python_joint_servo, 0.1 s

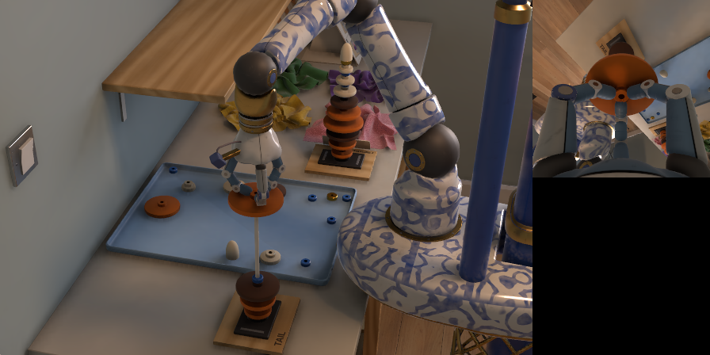R joints 27 35 95 107 -36 79 137, 340 254 310, 0 0 -100, 50 -87 0, 16, tips 0 -17 132, 15 9 132, -12 6 132. Torso joints 517. Base. Camera -99 1492 1184, 27 -80 -54, -95 -32 -1
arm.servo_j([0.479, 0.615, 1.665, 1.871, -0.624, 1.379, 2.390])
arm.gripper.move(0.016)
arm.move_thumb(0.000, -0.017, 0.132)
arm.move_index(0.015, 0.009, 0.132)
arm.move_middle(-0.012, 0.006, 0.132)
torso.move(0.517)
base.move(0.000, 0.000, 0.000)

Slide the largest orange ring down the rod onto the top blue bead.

arm.servo_j([0.476, 0.618, 1.655, 1.883, -0.628, 1.365, 2.393])
arm.gripper.move(0.001)
arm.move_thumb(0.000, -0.013, 0.129)
arm.move_index(0.008, 0.005, 0.128)
arm.move_middle(-0.005, 0.003, 0.128)
